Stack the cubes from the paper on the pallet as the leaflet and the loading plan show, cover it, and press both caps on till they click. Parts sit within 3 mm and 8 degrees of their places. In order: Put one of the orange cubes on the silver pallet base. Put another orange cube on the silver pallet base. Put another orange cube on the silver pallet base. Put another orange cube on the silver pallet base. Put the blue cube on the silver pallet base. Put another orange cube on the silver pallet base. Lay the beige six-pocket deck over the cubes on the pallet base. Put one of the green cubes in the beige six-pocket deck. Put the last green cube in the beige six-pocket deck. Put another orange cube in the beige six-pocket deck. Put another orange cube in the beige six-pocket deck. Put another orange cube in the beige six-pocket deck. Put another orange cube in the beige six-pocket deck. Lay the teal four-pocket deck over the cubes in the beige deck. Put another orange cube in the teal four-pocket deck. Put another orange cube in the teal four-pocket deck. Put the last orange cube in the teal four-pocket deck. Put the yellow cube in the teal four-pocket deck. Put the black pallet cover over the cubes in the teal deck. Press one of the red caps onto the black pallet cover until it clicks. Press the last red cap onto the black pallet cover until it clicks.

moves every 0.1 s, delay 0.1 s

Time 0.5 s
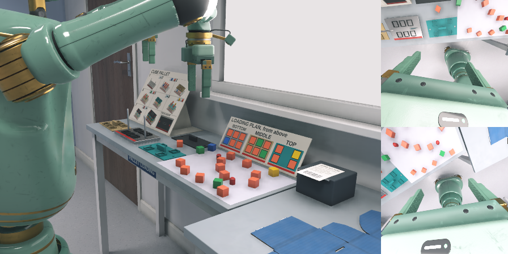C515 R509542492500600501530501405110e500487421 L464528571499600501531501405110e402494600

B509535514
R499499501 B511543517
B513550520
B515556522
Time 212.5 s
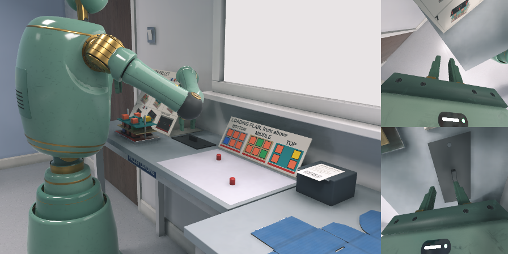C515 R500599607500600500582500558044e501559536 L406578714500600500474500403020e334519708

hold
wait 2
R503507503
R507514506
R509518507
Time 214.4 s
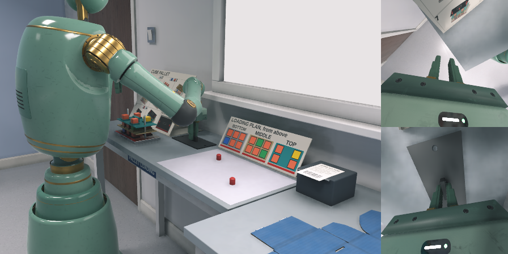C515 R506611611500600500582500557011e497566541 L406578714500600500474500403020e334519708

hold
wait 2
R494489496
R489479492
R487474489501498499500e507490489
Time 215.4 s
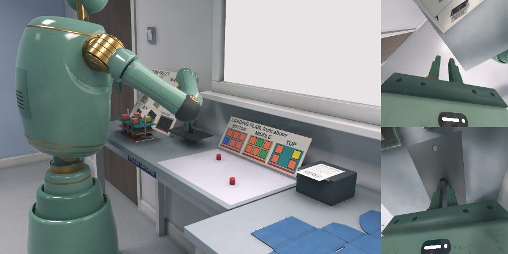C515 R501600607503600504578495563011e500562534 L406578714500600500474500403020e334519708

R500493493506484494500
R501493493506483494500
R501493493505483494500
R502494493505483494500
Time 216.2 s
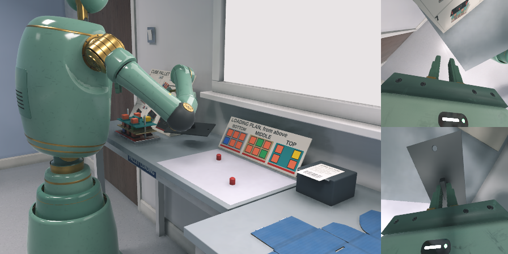C515 R501594601512597523536474590011e495566521 L406578714500600500474500403020e334519708

R499493495502482494500
R498493495501482495500
R498493495501482495500
R497493495500482496500
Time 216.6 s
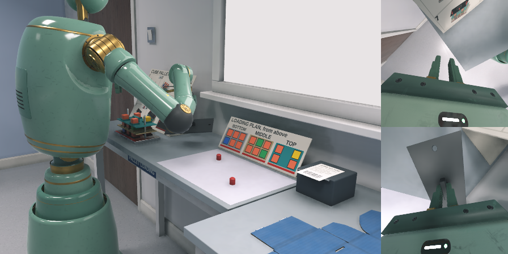C515 R501591599514595529509470595011e493565516 L406578714500600500474500403020e334519708

R496492496500482496500
R495491497499481496500e501497497
R494491497498481497500e501497499
R494491497498481497500e503495500
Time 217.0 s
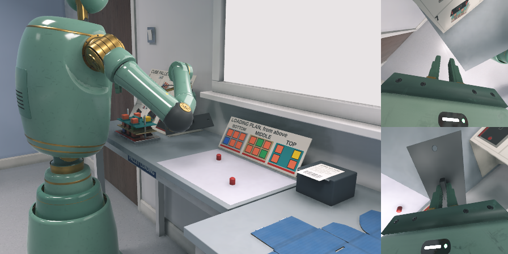C515 R500588597512594532481470594011e493564513 L406578714500600500474500403020e334519708

R494491498498482497500e505494501
R493491498498482498500e506494502
R493490499497481499500e507493504
R492490500497481499500
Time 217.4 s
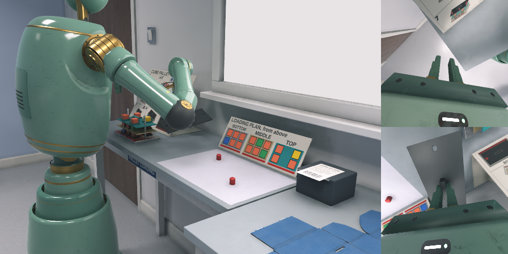C515 R497584597506595531456475586011e495562514 L406578714500600500474500403020e334519708

R491490500498481499500
R490490501498481499500
R490490502498481499500
R490490503498481499500
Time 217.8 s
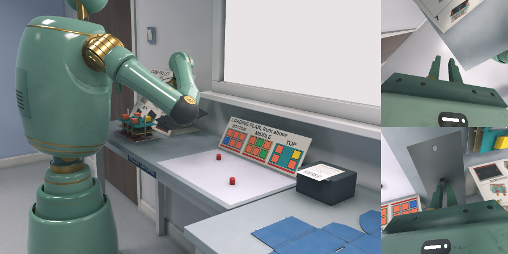C515 R494580597499596529433478571011e498559516 L406578714500600500474500403020e334519708

R490490504499481499500
R489490506499481498500
R489490507499481497500e506498517
R488490509500481497500
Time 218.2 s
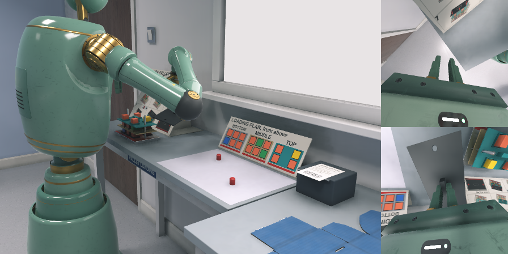C515 R489576599494597525415482550011e501556521 L406578714500600500474500403020e334519708

R488491510500482497500
R488491512500482496500
R487491514500481495500
R486491516500481495500
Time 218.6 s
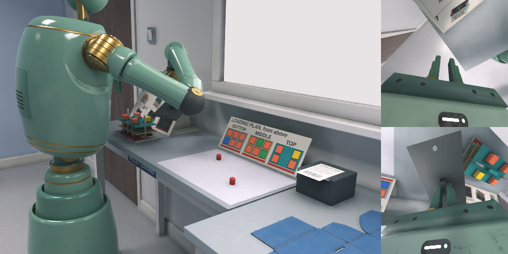C515 R484572604492597523403487522011e504554532 L406578714500600500474500403020e334519708

R485491518500482495500
R484491520499482495500
R484492522498482496500e506484534
R483492524497481497500e504481537
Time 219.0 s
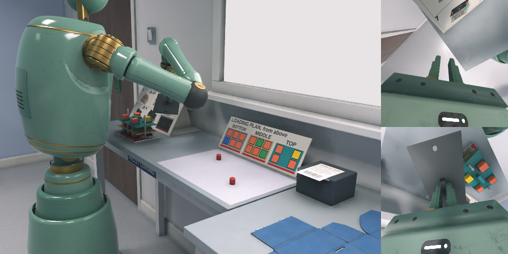C515 R478569611494598520400494499011e506551542 L406578714500600500474500403020e334519708

R482493526496481497500e502479539
R479494529495482498500e497480544
R477496532495483499500e493480546
R475498536494483499500e487482549
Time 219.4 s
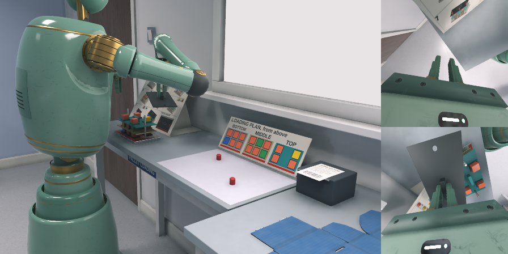C515 R469567624493599510405497469011e506540564 L406578714500600500474500403020e334519708

R473502540494483498500
R472508541496485496500
R473513538498488495500e473498543
R479516529500492496500e477502530
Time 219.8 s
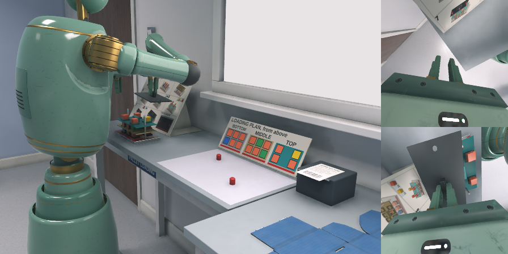C515 R460568638495600501414496450011e498537580 L406578714500600500474500403020e334519708

R487516519501495497500
R494511508
R498504502
hold
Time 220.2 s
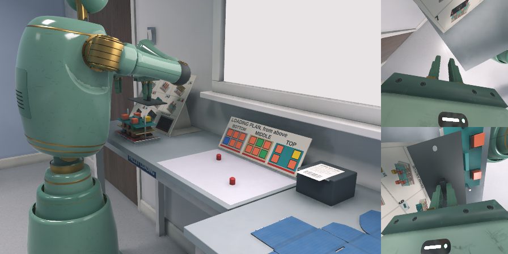C515 R453574647500600500418500442011e491539589 L406578714500600500474500403020e334519708

hold
hold
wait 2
R493502488
R486503476
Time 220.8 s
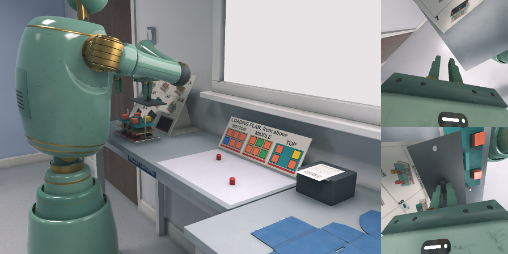C515 R453574647500600500418500443011e491539589 L406578714500600500474500403020e334519708

R482504468
R481504465499501500500
R483504469
R487504476
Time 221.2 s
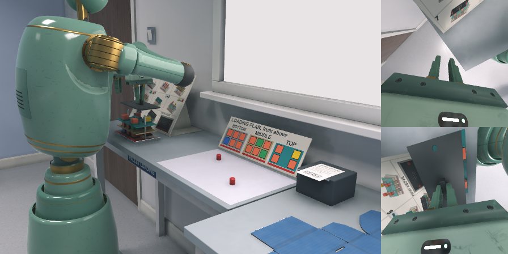C515 R446576634500600501418501443011e494539584 L406578714500600500474500403020e334519708

R492506487e500507497
R497508495
R499509500
R500508500
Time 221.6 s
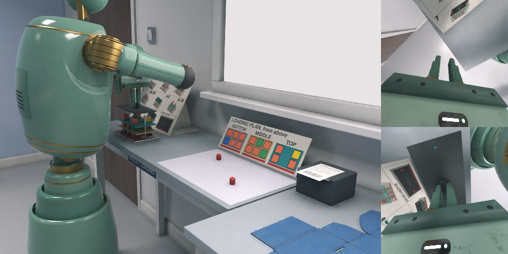C515 R443579629500600500418500443011e495541583 L406578714500600500474500403020e334519708

R499507500
R500507500
R500507499
R500507499
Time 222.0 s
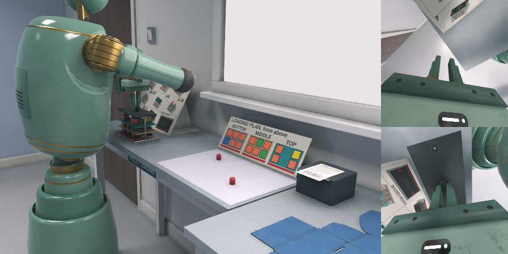C515 R443583629500600500418500443011e494544582 L406578714500600500474500403020e334519708

hold
hold
hold
R500503500
R500506500
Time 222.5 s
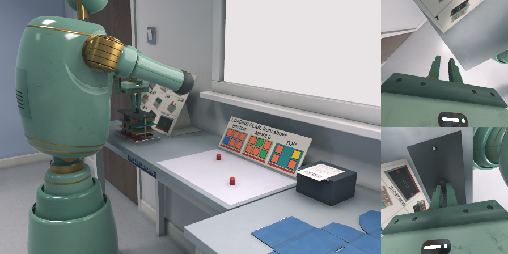C515 R443584629500600500418500443011e494546581 L406578714500600500474500403020e334519708

R500507500
R500505500
hold
hold
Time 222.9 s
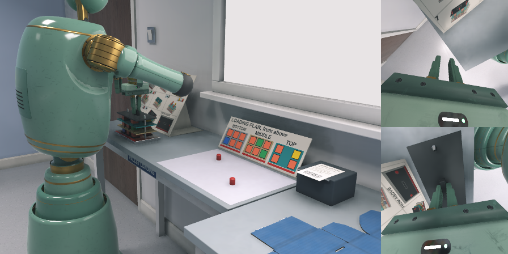C515 R443587629500600500418500443011e493548581 L406578714500600500474500403020e334519708

hold
R499502499501500500515
R499502499501500500509
hold
